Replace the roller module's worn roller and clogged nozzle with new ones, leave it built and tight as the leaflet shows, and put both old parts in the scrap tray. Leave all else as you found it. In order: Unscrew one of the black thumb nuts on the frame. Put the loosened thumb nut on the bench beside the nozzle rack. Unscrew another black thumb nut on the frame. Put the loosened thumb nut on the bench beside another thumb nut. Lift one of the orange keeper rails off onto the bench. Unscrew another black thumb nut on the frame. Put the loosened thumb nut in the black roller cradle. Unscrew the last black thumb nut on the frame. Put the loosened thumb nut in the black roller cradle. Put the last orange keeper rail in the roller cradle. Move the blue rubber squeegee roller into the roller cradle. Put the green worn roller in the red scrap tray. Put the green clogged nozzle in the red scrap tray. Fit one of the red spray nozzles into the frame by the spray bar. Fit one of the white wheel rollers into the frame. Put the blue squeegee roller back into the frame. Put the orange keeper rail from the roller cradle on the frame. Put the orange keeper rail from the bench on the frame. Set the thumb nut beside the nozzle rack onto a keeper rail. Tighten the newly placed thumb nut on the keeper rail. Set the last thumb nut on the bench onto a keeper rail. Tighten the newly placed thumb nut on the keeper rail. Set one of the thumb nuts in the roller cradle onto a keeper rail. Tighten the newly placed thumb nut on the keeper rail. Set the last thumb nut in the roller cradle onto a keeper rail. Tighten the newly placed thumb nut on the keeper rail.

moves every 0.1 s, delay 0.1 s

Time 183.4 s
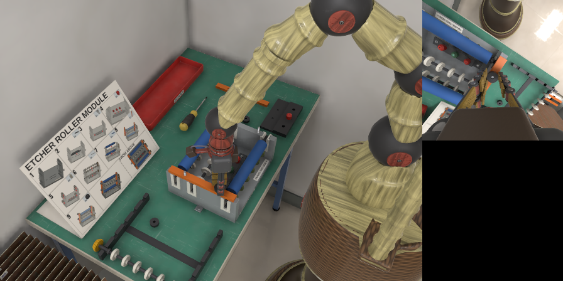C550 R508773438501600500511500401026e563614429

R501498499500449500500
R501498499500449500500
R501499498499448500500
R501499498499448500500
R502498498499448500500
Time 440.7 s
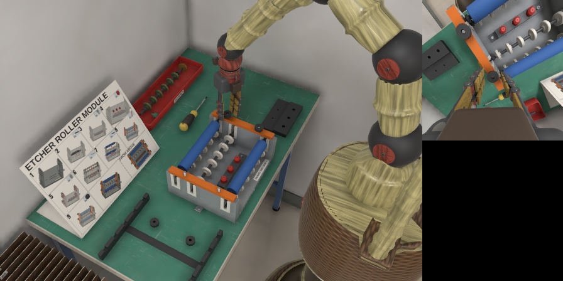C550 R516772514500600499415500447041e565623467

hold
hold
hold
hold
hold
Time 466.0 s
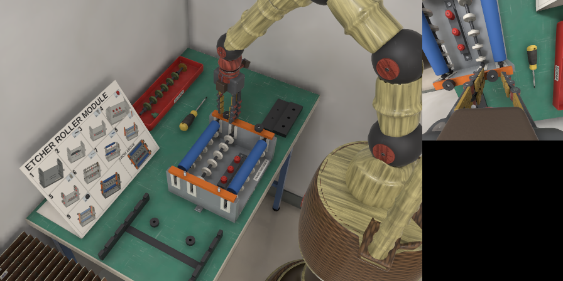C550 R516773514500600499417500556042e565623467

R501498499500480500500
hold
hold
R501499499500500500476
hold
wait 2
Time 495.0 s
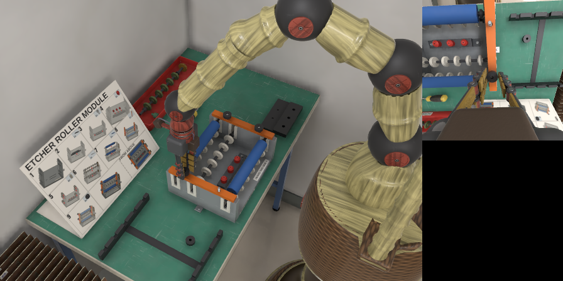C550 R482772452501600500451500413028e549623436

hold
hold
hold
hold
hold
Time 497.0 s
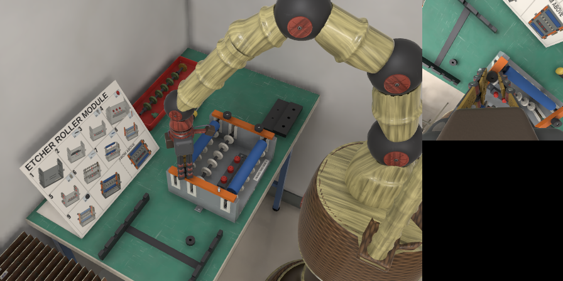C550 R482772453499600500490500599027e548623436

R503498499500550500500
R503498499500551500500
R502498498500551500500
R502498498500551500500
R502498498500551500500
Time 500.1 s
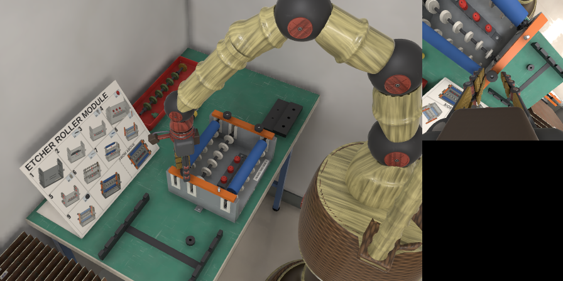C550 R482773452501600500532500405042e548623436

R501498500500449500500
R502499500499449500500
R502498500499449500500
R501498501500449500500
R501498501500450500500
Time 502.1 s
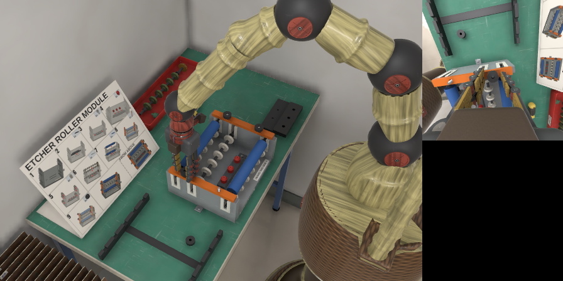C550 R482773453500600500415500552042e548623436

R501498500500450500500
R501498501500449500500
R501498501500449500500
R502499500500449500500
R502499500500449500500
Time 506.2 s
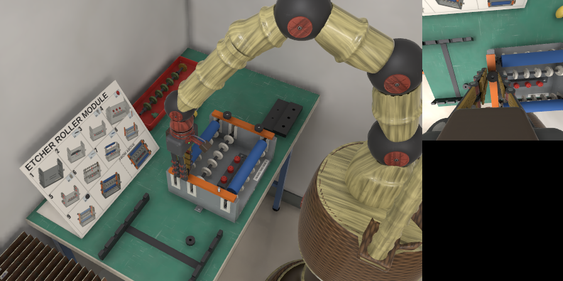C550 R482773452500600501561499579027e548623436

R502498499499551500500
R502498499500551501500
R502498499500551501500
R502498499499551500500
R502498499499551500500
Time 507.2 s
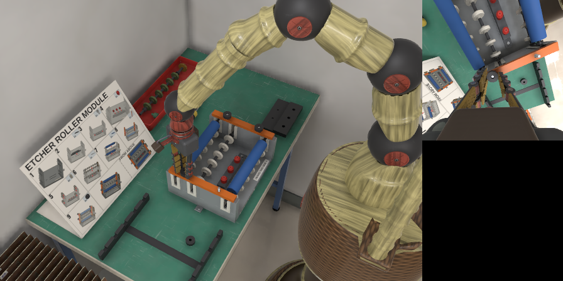C550 R482773452501600501553500415027e548623436

R501498499500547501500
R501498499500529501500
R501498499500510501500
hold
hold
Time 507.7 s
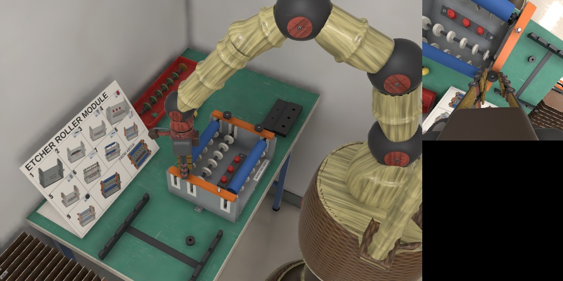C550 R482773452501600500501500400027e548623436

R501498499500500501515
hold
hold
hold
hold
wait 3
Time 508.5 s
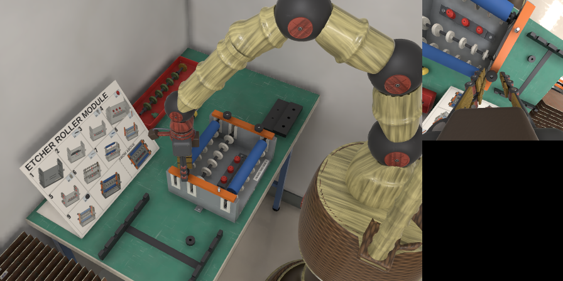C550 R482773452501600500501500400037e548623436

hold
hold
R502499500500488500500
R502499500500468500500
R501498500500454500500
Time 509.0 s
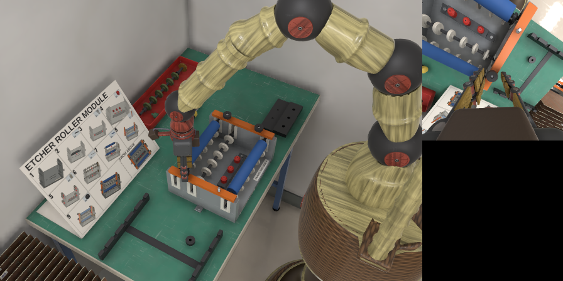C550 R482773452500600500508500400042e548623436

R501498501500450500500
R502498501500449500500
R502499500500449500500
R501498500500450500500
R501498500500450500500
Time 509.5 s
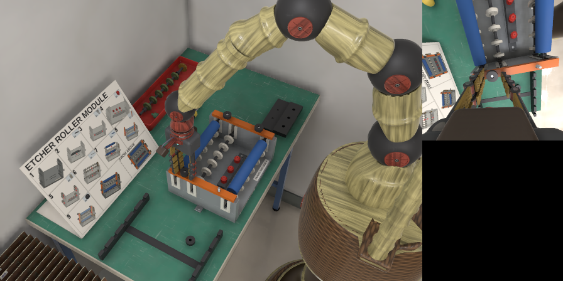C550 R482773452500600501584500446042e548623436

R501498501500449500500
R502499501500449500500
R502499501500449500500
R502498500500449500500
R502498500500450500500
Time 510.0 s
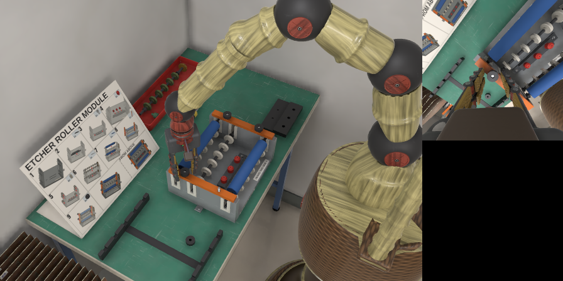C550 R482773452500600501593500538042e548623436

R502498500500450500500
R501498500500449500500
R501498501500449500500
R501499501500449500500
R502499500500450500500
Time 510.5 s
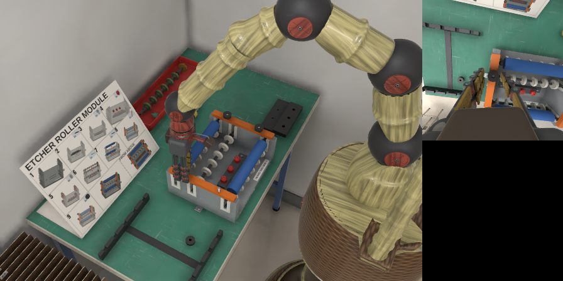C550 R482773452499600500522500597042e548623436

R502498500500450500500
R502498500500449500500
R501498501500449500500
R501498501500449500500
R501498500500450501500
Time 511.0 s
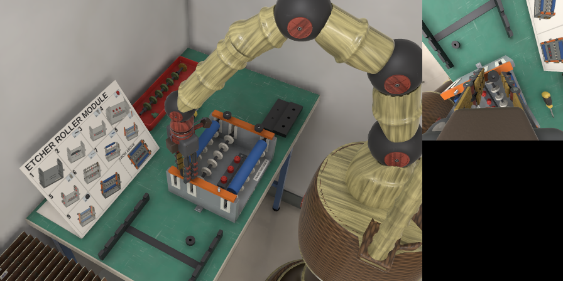C550 R482773452500600500440500580042e548623436

R502499500500450501500
R502499500500449500500
R501498501500449500500
R501498501500449500500
R501498500500449500500
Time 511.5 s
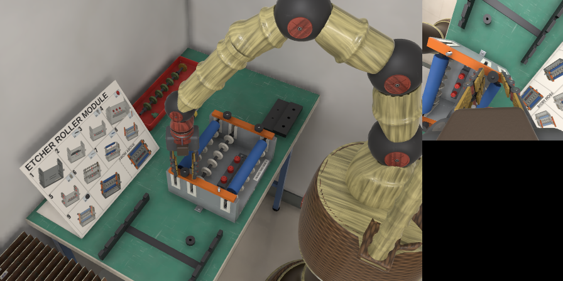C550 R482773452500600499401500488042e548623436

R502498500500450500500
R502498500500450500500
R502499500500461500500
R501499500500481501500
hold
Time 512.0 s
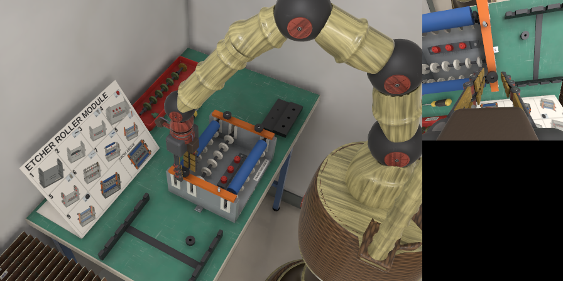C550 R482773452501600500447500415042e548623436

R502498501500500500500
R502498501500500500476
hold
hold
hold
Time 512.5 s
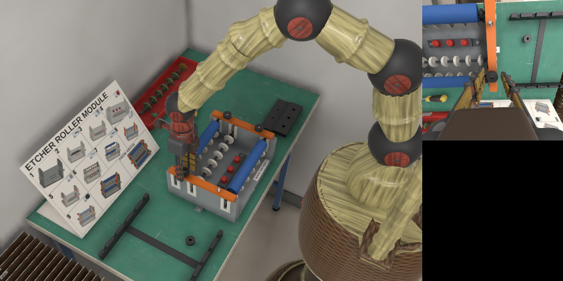C550 R482773452500600500451500413042e548623436

hold
hold
R501498500
hold
hold
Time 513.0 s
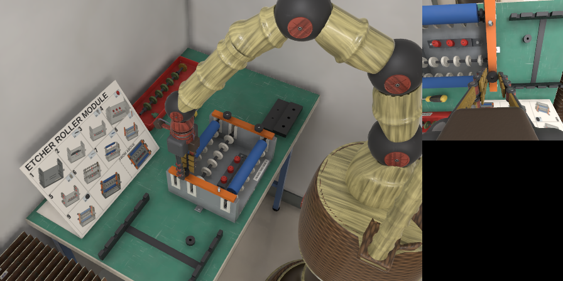C550 R482773452500600500451500413028e548623436

hold
hold
hold
R501498500500522500500
R501498500500543500500
R501498500500550500500
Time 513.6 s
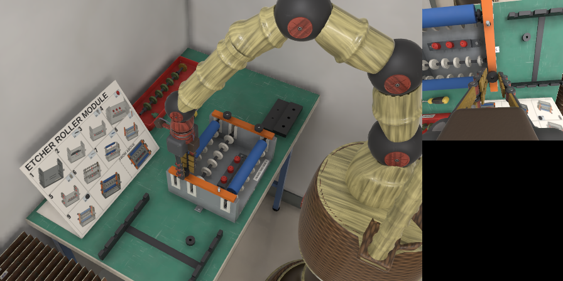C550 R482773452500600500440500420027e548623436

R501498500500550500500
R502498500500551500500
R502498500500551500500
R502498500500551500500
R502498500500551500500
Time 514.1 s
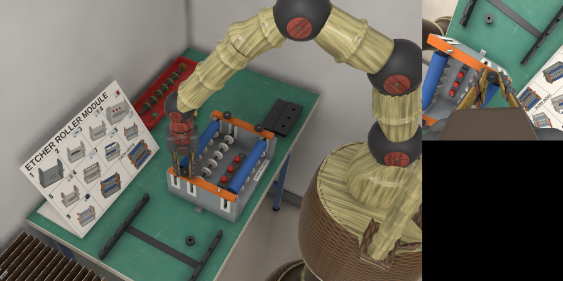C550 R482773453500600500400500502027e548623436

R502498500500551500500
R502498500500551500500
R503498500500551501500
R503497500500551501500
R503497499500550500500
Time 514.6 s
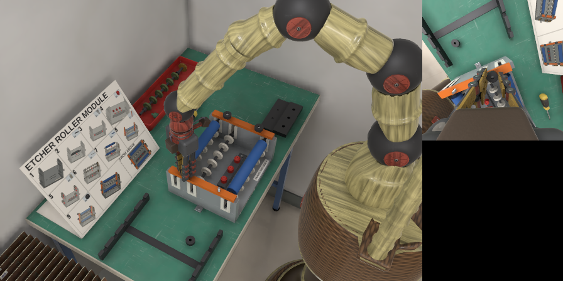C550 R482773453499600500445500583027e548623436

R502497499500550500500
R503497499499551500500
R503497499499551500500
R502497499500551500500
R502497498500551500500
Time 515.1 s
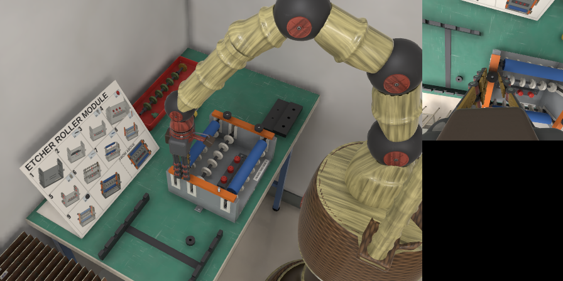C550 R482773453499600501536500593027e548623436

R502497498500551500500
R502497498499551500500
R502497498499551500500
R502497499499550500500
R501497499500550500500
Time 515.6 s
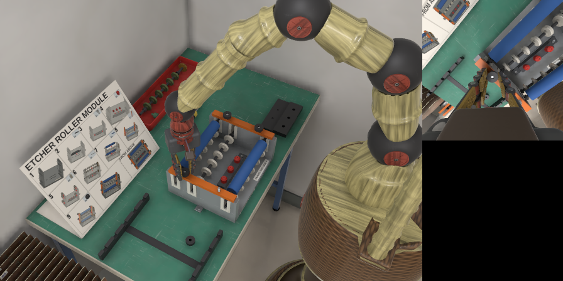C550 R482773452500600501597500523027e548623436

R501497499500551500500
R501497499499551501500
R501497499499551501500
R501497499500551501500
R501497499500551500500
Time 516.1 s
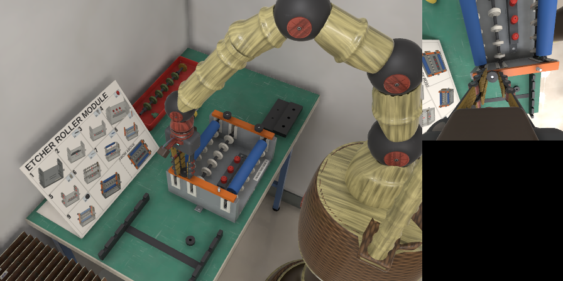C550 R482773452501600501575500434027e548623436

R501497499500551501500
R501497500500547501500
R501497500500529500500
R501497500500510500500
hold
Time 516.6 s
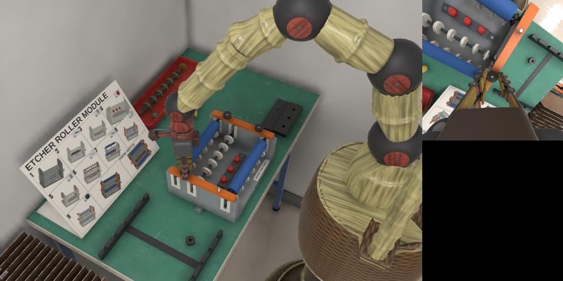C550 R482773452501600500502500400027e548623436

hold
R501497500500500501515
hold
hold
hold
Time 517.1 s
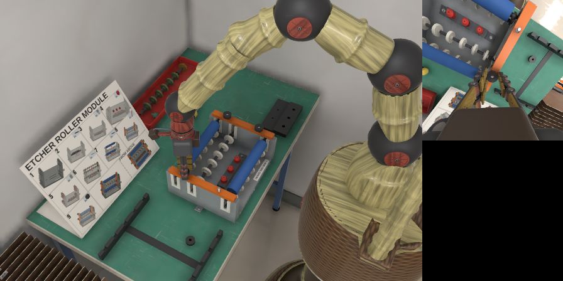C550 R482773452501600500501500400027e548623436

hold
hold
hold
hold
hold
hold
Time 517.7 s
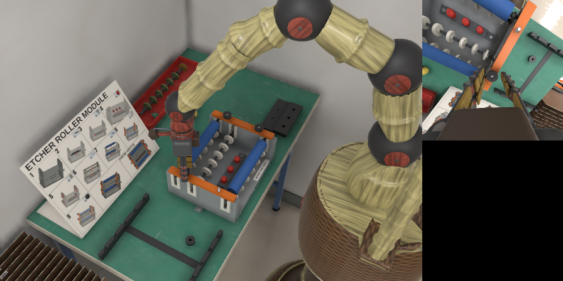C550 R482773452500600500501500400042e548623436

R502499500500488500500
R502499500500466500500
R501498500500451500500
R501498500500447500500
R502498500500446500500
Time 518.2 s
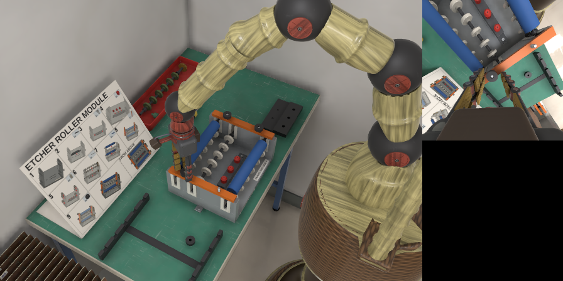C550 R482773452500600500552500414042e548623436

R502498501500446500500
R501498501500446500500
R501499501500446500500
R502499500500447500500
R502498500500447500500
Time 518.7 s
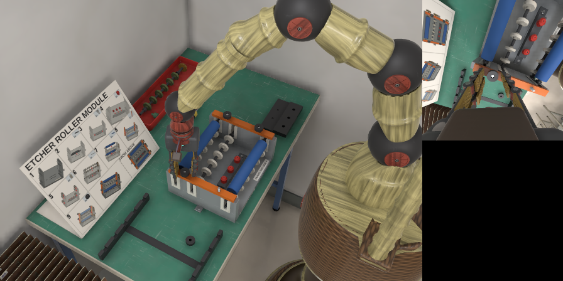C550 R482773452500600501600500499042e548623436

R502498500500446500500
R502498501500446500500
R501499501500446500500
R501498501500446500500
R501498500500446500500
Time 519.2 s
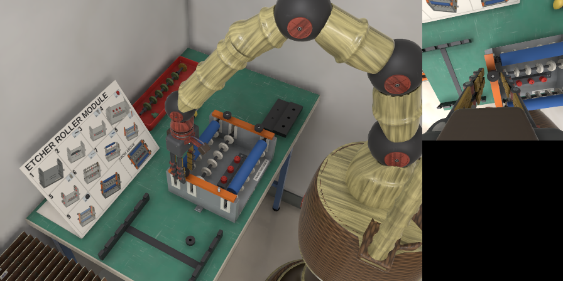C550 R482773452499600500553500585042e548623437

R501498500500447500500
R502499500500447500500
R502498501500446500500
R502498501500446500500
R501498500500446501500
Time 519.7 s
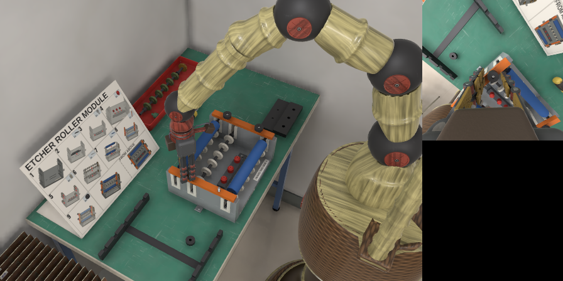C550 R482773453500600500456500590042e548623437

R501499500500446501500
R501498500500446500500
R501498500500446500500
R501498500500446500500
R502498501500459500500
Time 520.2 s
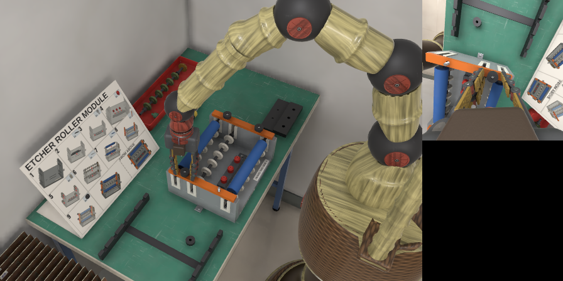C550 R482773452500600499400500509042e548623437

R502498501500480501500
hold
hold
R501498500500501500476
hold
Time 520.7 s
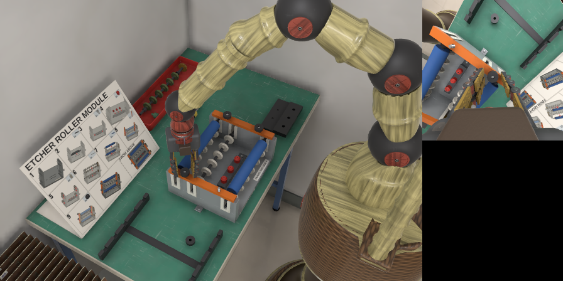C550 R482773453500600499402500482042e548623437

hold
hold
hold
hold
hold
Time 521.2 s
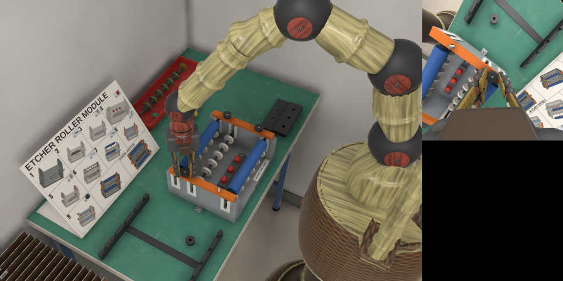C550 R482773452500600499402500482028e548623437

hold
hold
hold
hold
hold
R502499500500522500500
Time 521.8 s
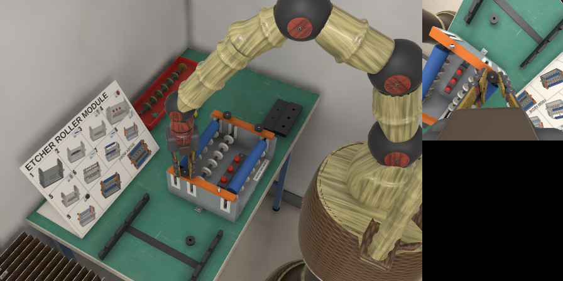C550 R482773452500600499402500482027e548623436

R502499500500545500500
R502499500500554500500
R502499500500554500500
R503499500500554500500
R503499500500555500500
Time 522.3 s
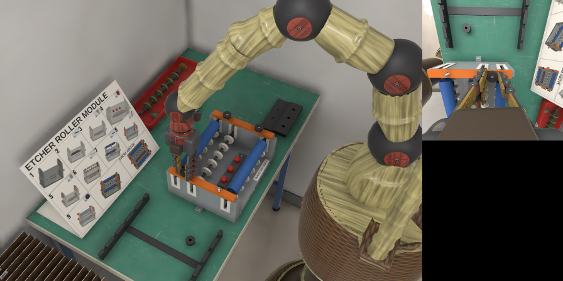C550 R482773453499600500415499553027e548623436

R503498500500555500500
R503498499500554500500
R503498499500554500500
R503499499500554500500
R503498499500554500500
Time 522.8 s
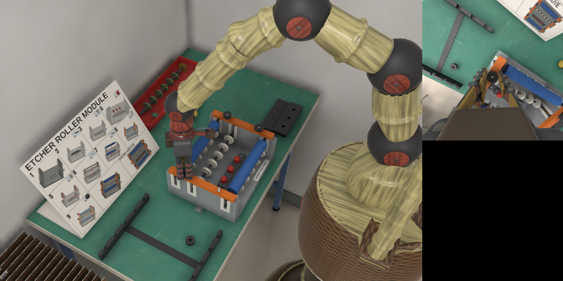C550 R482773453499600501502499600027e548623436

R503498498499555500500
R503498498499555500500
R502498498500555500500
R501498499500555500500
R500498500499552501500
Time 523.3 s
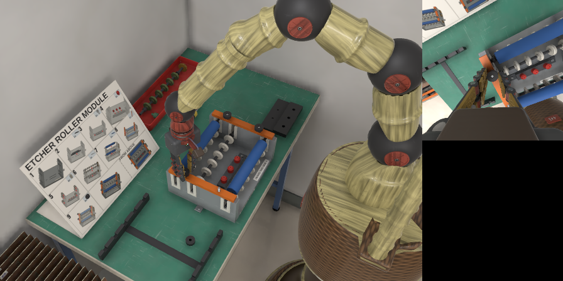C550 R483773452500600502586499551027e548623436

R501498502499533500500
R501498501500513500500
hold
hold
R502498501500517501500
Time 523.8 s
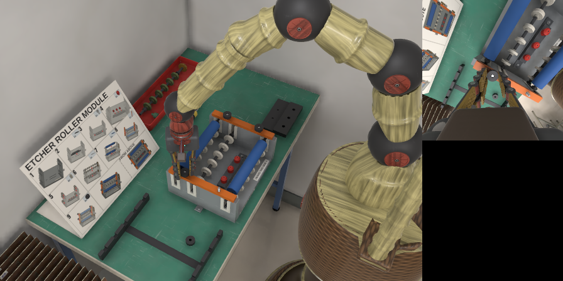C550 R482773452501600501600499506027e548623436

R502499501500530501500
R502499501500523500500
R501499499500509500500
R501498499500503500500
hold
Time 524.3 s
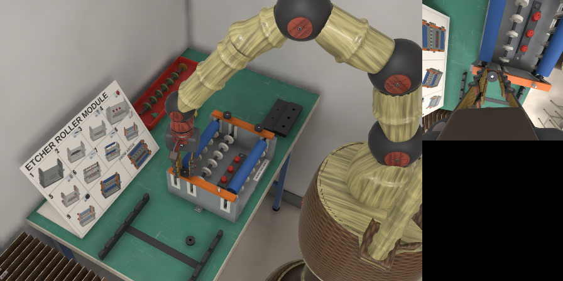C550 R482773452500600501598500478027e548623436

hold
R501498500500500500517
hold
hold
hold
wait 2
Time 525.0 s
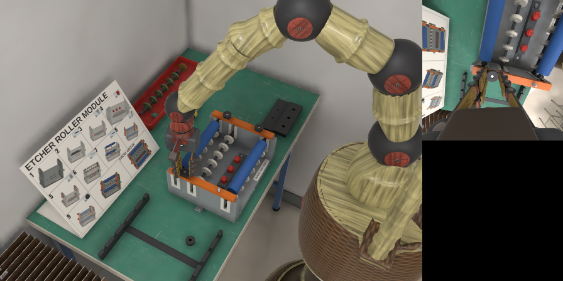C550 R482773452500600501597500477028e548623436

hold
hold
hold
hold
R501493500500496500500
R501487500500492500500
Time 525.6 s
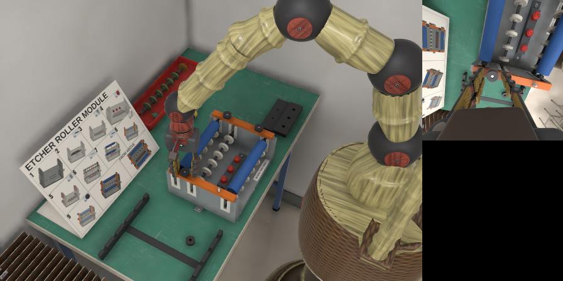C550 R482773452501600501597500477044e548623436

R502484500500491501500
R502485500499491501500
R502490500499494500500
hold
hold
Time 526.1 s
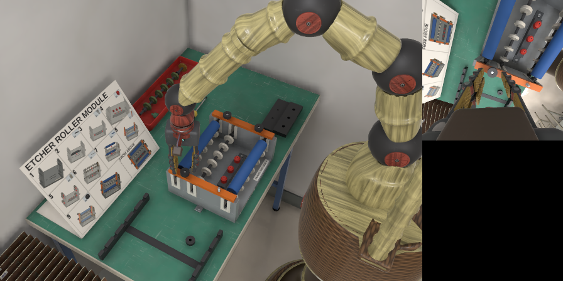C550 R482767452499600500600501491044e551620436

hold
hold
R502498492500492500500
R502499483500484500500
R502500478500481500500
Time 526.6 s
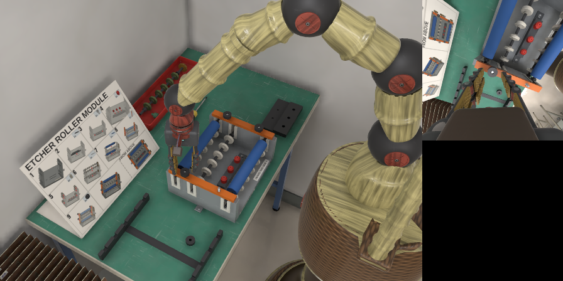C550 R482767451500600500600500496044e551620435

R503500478500481500500
R502499479500481500500
R502499480500482500500
R502499479500482500500
R502499479499481500500
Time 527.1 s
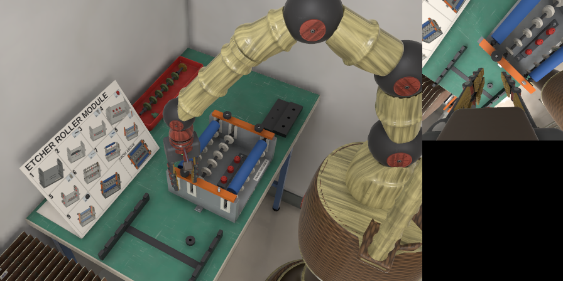C550 R483768439500600501595499531044e551619429

R502499478499481501500
R503500479500482501500
R503504482500482500500
R503508485499483500500
R504511487499483500500
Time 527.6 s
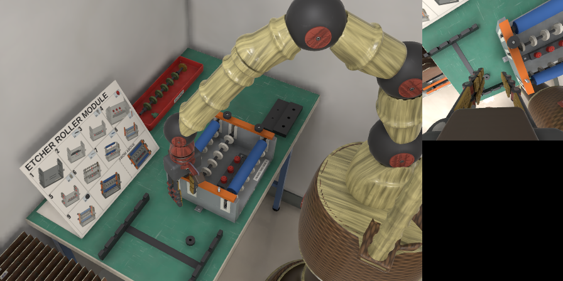C550 R484769427499600501578500562044e551619424

R504511487500483500500
R504511486500483500500
R504511486500483500500
R504511486500484500500
R504511487499484501500
